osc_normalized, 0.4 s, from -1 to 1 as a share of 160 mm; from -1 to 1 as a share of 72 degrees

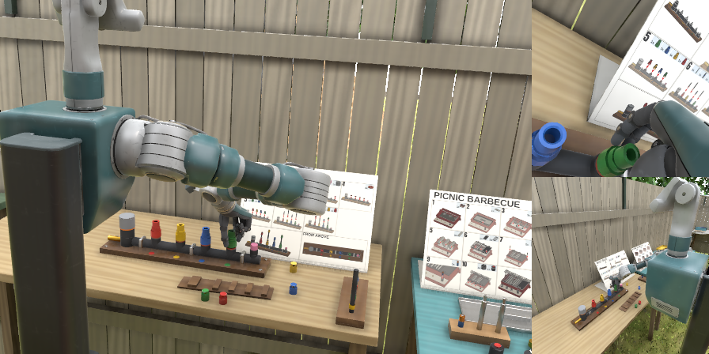R 525 -175 86, 0 0 -100, 95 -31 0, 36, tips 15 21 125, 23 72 125, 7 73 125, -10 40 66, -21 39 60. Base. Camera -869 -568 745, 93 20 -30, 22 -97 5

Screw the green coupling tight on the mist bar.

[-0.005, 0.003, 0.002, 0.002, 0.001, 0.535, 0.23, 0.000, 0.000, 0.000, 0.000, 0.000, 0.000, 0.000, 0.000, 0.000, 0.000, 0.000, 0.000, 0.000, 0.000, 0.000, 0.000, 0.000, 0.000]
